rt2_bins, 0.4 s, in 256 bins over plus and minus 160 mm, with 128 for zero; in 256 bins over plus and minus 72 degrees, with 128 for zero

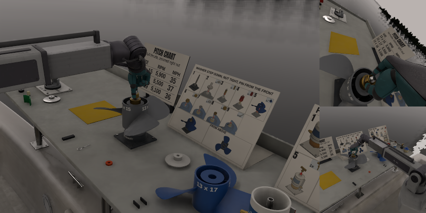R 748 -194 1017, 0 -1 -100, 90 44 0, 5, tips 18 29 122, 15 66 123, 7 32 75, -8 28 68, -16 30 59. Base. Camera -207 -883 1470, 79 48 -39, 53 -85 4

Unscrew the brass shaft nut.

0 128 128 128 128 128 179 255 126 110 136 125 147 135 128 128 129 128 128 129 128 129 127 128 128 128
